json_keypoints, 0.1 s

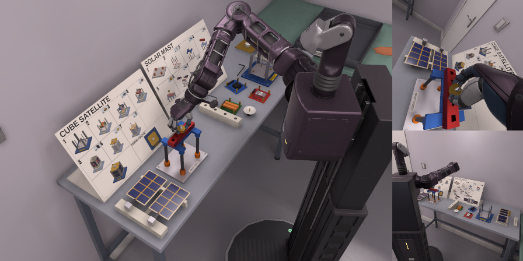R 451 -113 187, -1 -1 -100, 87 48 -1, 22, tips 12 24 104, 20 57 105, 6 60 105, -8 34 53, -18 33 48. Base. Camera 347 788 1099, 4 -70 -71, -100 -6 0
{"arm": {"points": [452.3, -111.6, 306.8, 432.6, -123.1, 187.2, 469.5, -102.6, 186.6], "thumb": [12.4, 23.7, 103.6], "index": [20.2, 57.3, 105.1], "middle": [5.9, 59.7, 104.9], "ring": [-8.2, 33.8, 53.2], "little": [-17.6, 33.2, 48.0]}, "base": [0.0, 0.0, 0.000]}

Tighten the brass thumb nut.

{"arm": {"points": [453.5, -112.5, 307.4, 439.2, -112.5, 187.5, 466.2, -113.4, 187.3], "thumb": [14.2, 32.4, 101.2], "index": [19.3, 52.1, 104.1], "middle": [5.6, 54.5, 103.3], "ring": [-8.2, 33.8, 51.2], "little": [-17.7, 33.2, 46.7]}, "base": [0.0, -0.1, 0.000]}
